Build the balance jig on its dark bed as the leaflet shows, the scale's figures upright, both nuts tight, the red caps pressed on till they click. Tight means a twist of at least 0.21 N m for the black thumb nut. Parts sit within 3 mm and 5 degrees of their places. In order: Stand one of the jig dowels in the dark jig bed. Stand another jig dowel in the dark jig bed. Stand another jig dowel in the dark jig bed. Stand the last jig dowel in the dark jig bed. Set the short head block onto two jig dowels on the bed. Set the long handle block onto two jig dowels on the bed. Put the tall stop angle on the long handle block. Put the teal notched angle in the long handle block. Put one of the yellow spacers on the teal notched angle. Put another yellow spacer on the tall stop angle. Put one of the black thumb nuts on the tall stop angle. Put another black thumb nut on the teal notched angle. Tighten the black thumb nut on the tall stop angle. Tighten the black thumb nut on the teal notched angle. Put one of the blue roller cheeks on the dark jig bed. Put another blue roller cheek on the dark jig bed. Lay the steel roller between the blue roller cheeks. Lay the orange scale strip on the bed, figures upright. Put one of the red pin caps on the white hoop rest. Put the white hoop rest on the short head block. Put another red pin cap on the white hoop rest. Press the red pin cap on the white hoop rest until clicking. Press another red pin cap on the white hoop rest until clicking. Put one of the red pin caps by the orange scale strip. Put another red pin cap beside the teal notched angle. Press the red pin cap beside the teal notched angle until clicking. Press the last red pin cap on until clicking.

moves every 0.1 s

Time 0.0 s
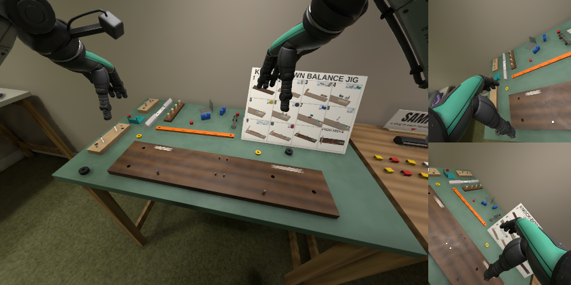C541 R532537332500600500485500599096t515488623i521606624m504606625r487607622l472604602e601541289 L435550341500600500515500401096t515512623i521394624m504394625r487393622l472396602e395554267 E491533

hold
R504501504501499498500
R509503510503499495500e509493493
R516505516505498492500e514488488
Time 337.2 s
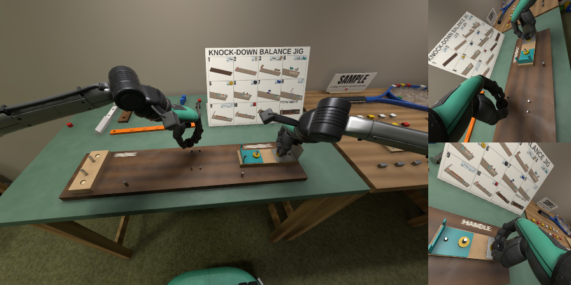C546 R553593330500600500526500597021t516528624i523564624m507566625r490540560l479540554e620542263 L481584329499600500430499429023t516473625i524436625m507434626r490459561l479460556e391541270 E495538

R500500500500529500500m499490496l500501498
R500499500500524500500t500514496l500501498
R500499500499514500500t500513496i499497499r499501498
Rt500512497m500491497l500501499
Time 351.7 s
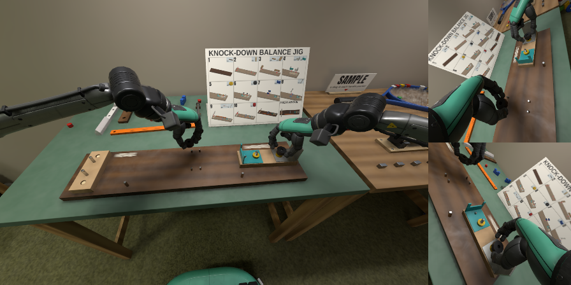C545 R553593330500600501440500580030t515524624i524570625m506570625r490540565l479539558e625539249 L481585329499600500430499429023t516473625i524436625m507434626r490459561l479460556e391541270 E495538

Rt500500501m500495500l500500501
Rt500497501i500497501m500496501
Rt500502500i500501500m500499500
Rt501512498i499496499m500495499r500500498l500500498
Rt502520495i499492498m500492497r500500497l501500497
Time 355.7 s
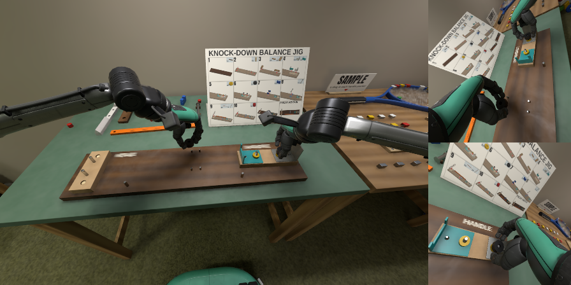C545 R553593330501600500516500599035t515522624i524572625m506572625r490540566l478539559e621542260 L481585329500600500430499429023t516473625i524436625m507434626r490459561l479460556e391541270 E495538

R500500499500459500500
R500499500500459500500
R500499500500462501500
R500499500501467501500
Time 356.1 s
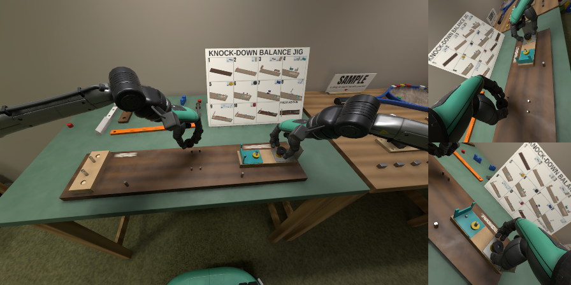C545 R553593330501600500459501591035t515522624i524572625m506572625r490540566l479539559e625539250 L481585329500600500430499429023t516473625i524436625m507434626r490459561l479460556e391541270 E495538

R500499500501476501500
hold
R500500500500497501500
hold
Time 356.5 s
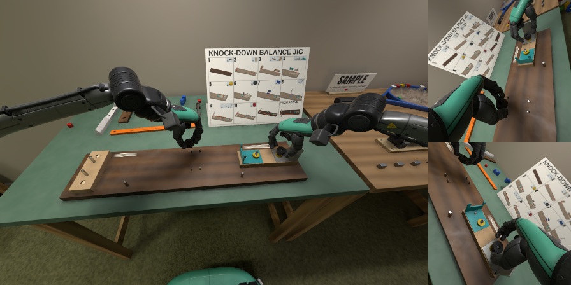C545 R553593330500600501440499580035t515522624i524572625m506572625r490540566l479539559e625539249 L481585329500600500430499429023t516473625i524436625m507434626r490459561l479460556e391541270 E495538

Rt500502500m500499500
Rt500507499i500497500m500497499r500500498l500500499
Rt500504500i500496500m500496500r501500500l500500501
Rt499500500i500496500m500496500r500500501
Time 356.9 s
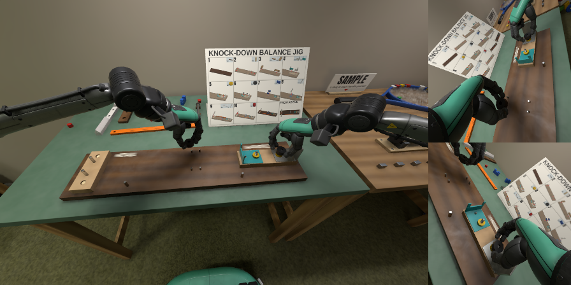C545 R553593330500600501440499580029t515525624i524569625m506569625r490540565l479539559e625539249 L481585329499600500430499429023t516473625i524436625m507434626r490459561l479460556e391541270 E495538

Rt500497500i500496500m500497500r500500501l500500501
Rt500499500i500501500m500501500
Rt500507499i500498500m500498500r500500499l500500499
Rt501515497i499495499m500495499r500500497l500500497
Rt500499500i500497500m500497500r500501500l500501500
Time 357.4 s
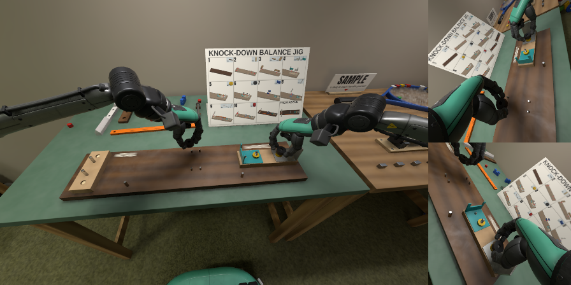C545 R553593330500600501440499580024t515527624i523566625m506567625r490540565l479539559e625539249 L481585329499600500430499429023t516473625i524436625m507434626r490459561l479460556e391541270 E495538

Rt500503499m500498499r500501500
Rt501510498i500497499m500494498r500501498l500501499
Rt502518495i499493498m500492497
R500499500500505500500i499494498r500500497
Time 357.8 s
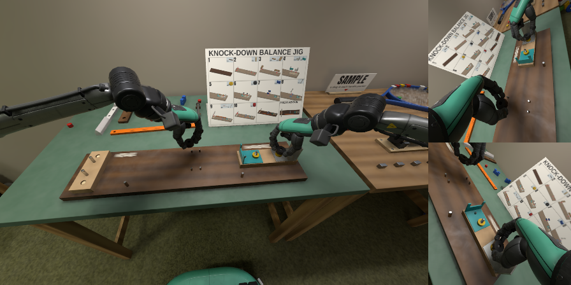C545 R553593330500600501440499580022t515528624i523564625m506566625r490541563l479540558e625539249 L481585329499600500430499429023t516473625i524436625m507434626r490459561l479460556e391541270 E495538

R500499500500514500500t501517495i499493498m500490497r500500497l501501498
R500500500500523500500l501501498
R500500500500529500500r500500497l501501498
R500500500500532500500m499490496r500500497l500500498
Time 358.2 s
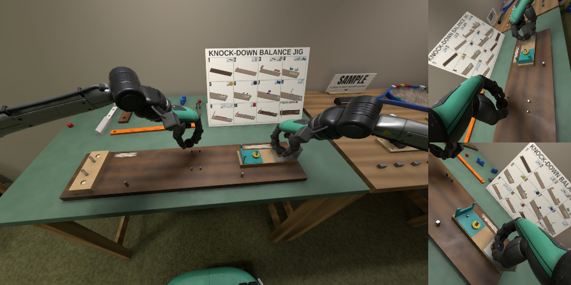C545 R553593330500600501466499594021t515529623i523563625m507567625r490541560l479541555e625539250 L481585329500600500430499429023t516473625i524436625m507434626r490459561l479460556e391541270 E495538

R500500500500533500500
R500500500500534500500t502515496r500501497l500500498e492504523
R500500500500534500500
R500499500500533500500l500501498
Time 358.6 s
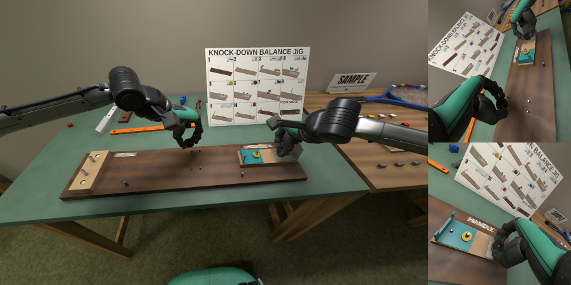C546 R553593330500600501509499600021t515529623i523563625m506566625r490542558l479541553e622541259 L481584329499600500430499429023t516473625i524436625m507434626r490459561l479460556e391541270 E495538

R500499500499533500500i499494499m500491497r499501499l500501498
R500500500499531500500t501514496i499495499r499501499
R500500500500527500500
R500500499500519499500t501513496m499492497
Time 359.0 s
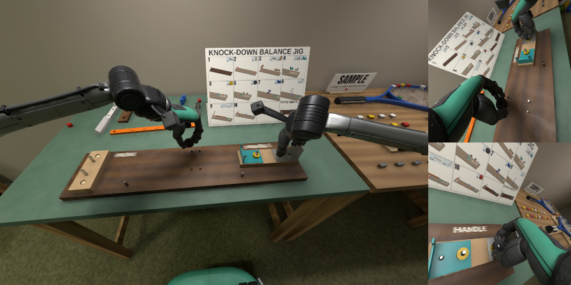C546 R553593330500600501556499583021t515529624i523563625m507566625r490543556l478542551e616544270 L481584329499600500430499429023t516473625i524436625m507434626r490459561l479460556e391541270 E495538

R500500499499509499500t501512497i499496498
Rt501511497
Ri500496499
Rt501513497i500495499
